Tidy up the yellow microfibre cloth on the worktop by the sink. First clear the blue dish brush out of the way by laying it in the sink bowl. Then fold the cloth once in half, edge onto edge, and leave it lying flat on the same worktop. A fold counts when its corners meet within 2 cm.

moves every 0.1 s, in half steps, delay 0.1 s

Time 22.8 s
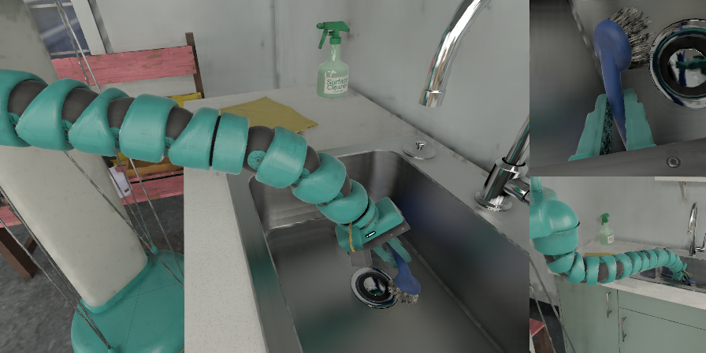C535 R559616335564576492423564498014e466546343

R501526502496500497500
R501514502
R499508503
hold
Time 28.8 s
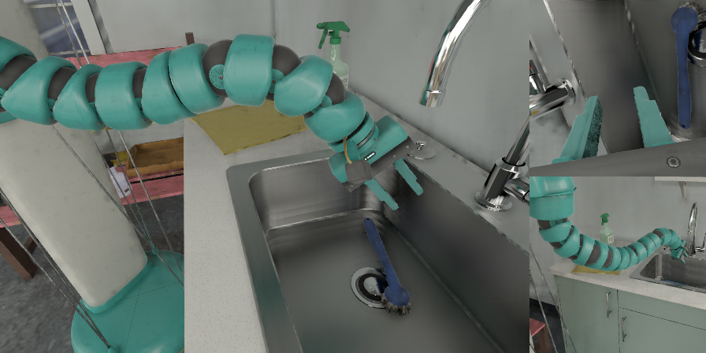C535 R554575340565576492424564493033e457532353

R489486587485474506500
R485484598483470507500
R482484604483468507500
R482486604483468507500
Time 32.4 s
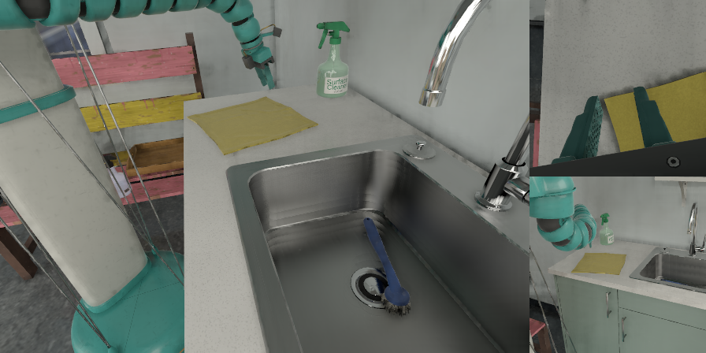C535 R500573487529594517552500415033e446501434

R496506500
R495518498
R495530496
R493538495
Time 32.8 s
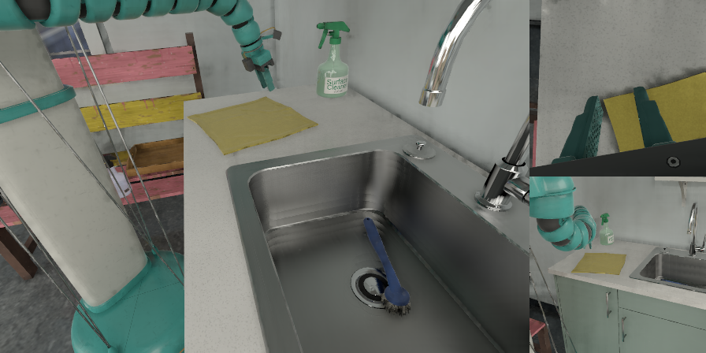C535 R500577486529594517552500414033e446503434

R493534495
R496524497
R499514498
R497508499502500499492
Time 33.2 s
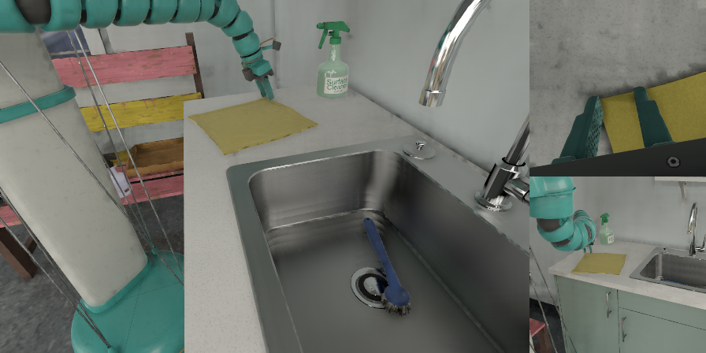C535 R499583486529594517552500415033e445507434

R500504496
R501502493500500500490
R503502492
R501502493498498501490
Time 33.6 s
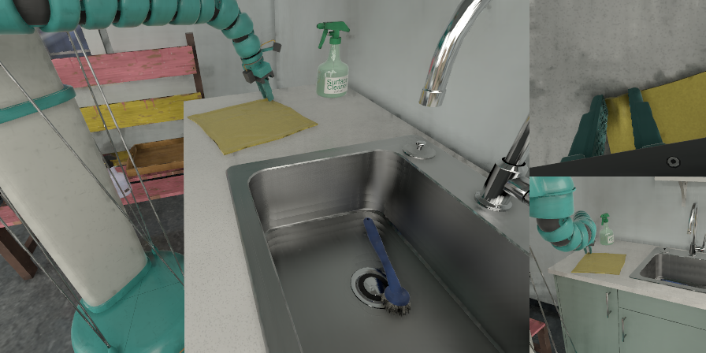C535 R500584485529594518552500415023e446507433

R503502492500500500490
R501502493500500500494
R501502493500500500494
R501502493498500501494
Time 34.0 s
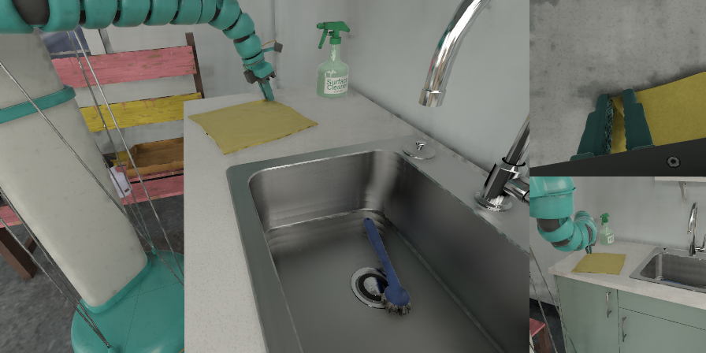C535 R501584484530594518552500415013e446507432

hold
hold
hold
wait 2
R496486497
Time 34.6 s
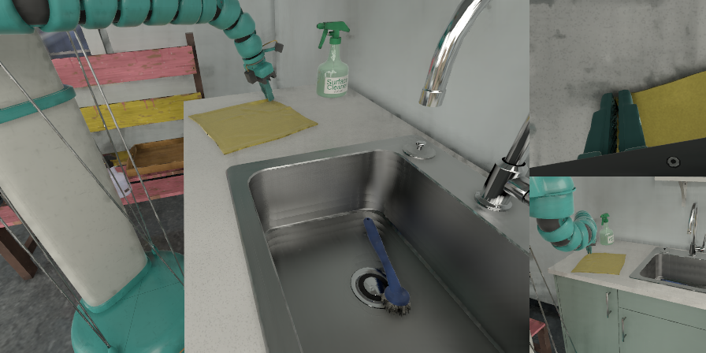C535 R501584483529594518552500415005e447507432

R497468495
R503446489
R509432482
R517430468
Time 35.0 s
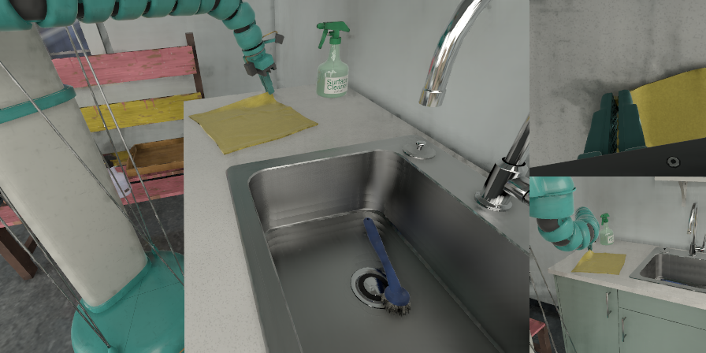C535 R502574481530594518552500415004e447500429

R527436452
R540450439
R545462431
R546478424
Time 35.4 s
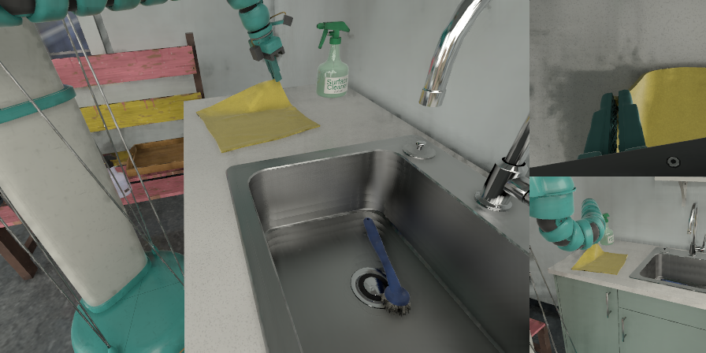C535 R510563469529594518552500415004e452494418

R546488420
R547498421500502500500
R546502424
R536506439
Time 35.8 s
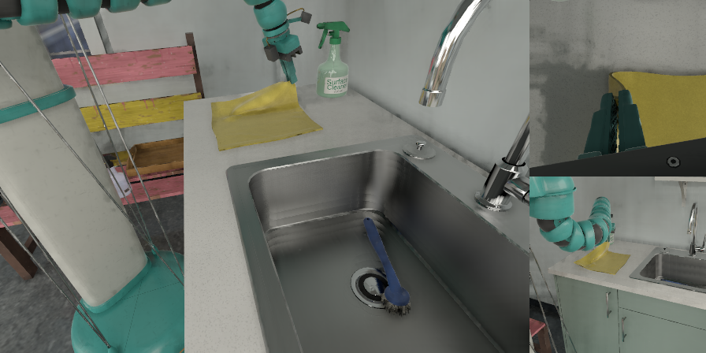C535 R520562452529594517551500414004e458495407

R524508456
R511506478
hold
hold
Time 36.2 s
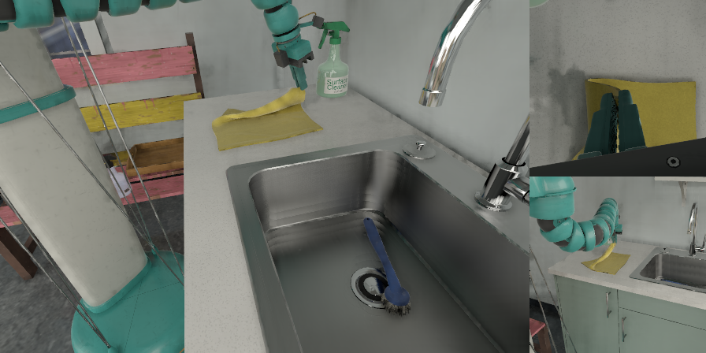C535 R524564446529594518552500414004e460496403

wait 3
R499498498
R503496494500504500500
R508494489500512500500
R513496482500518500500
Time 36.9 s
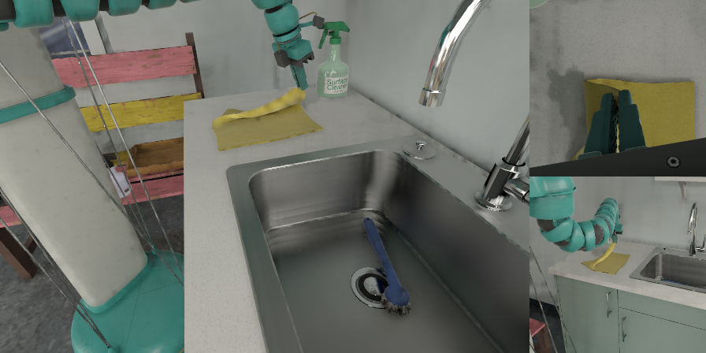C535 R525563445530594517549500413004e461495403

R516498478500522500500
R514500479500520500500
R511502483499514498500
R505502493499508498500
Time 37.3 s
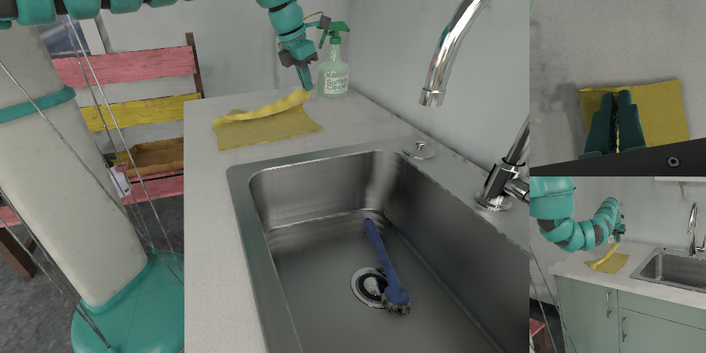C535 R528563441532594513537500407004e462495403

hold
hold
hold
R497498499
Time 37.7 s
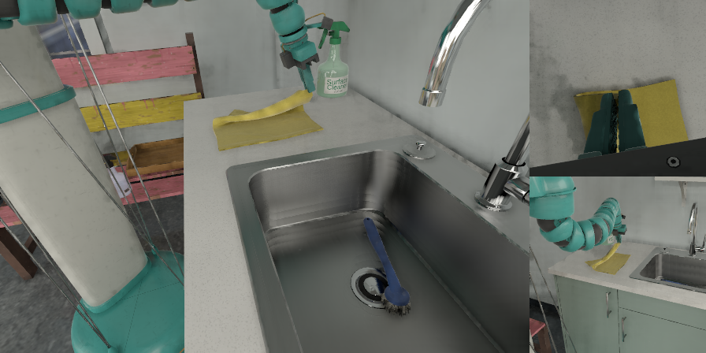C535 R529564441532594512535500406004e462495403

hold
R499502494
R503512485
R508528476
R509544470
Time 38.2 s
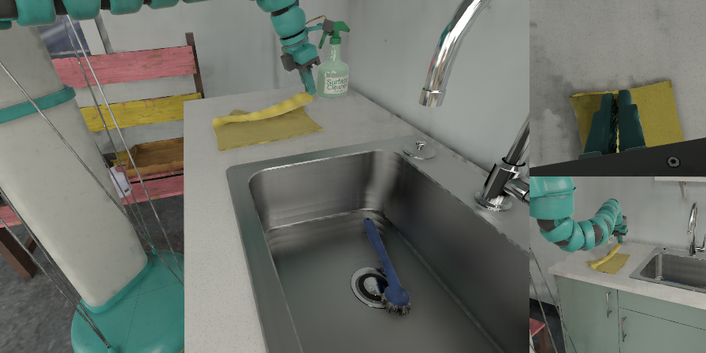C535 R529566438532594511535500406004e462496402

R510552472
R509552477
R503546485
R500534491
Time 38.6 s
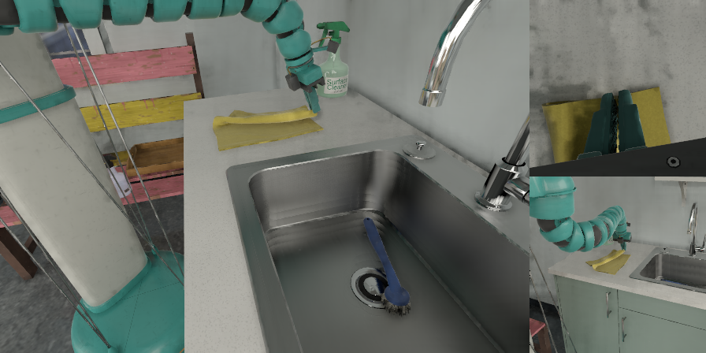C535 R532578433532594512535500406004e464503399

R500518496500500500512
hold
hold
hold
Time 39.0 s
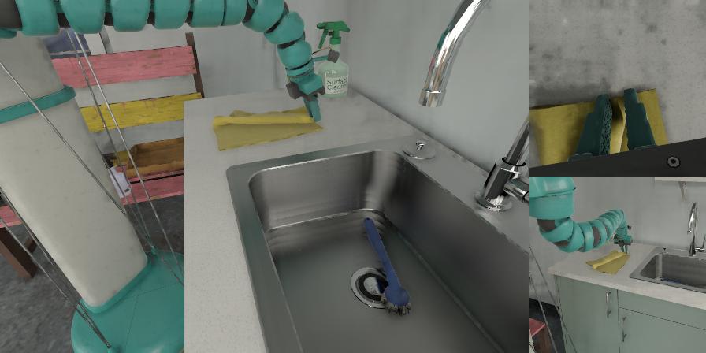C535 R532581432532594512535500406016e464505399

hold
hold
R499498498500500500510
R500498496
R501494493502500499506
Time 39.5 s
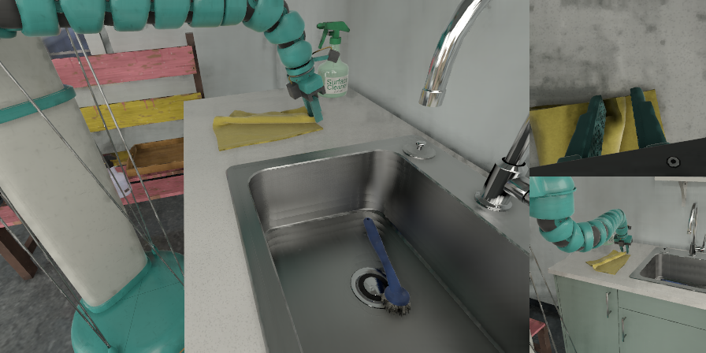C535 R532581432532594512535500406026e464505399

R502490490
R501484488
R501476493
R499474494
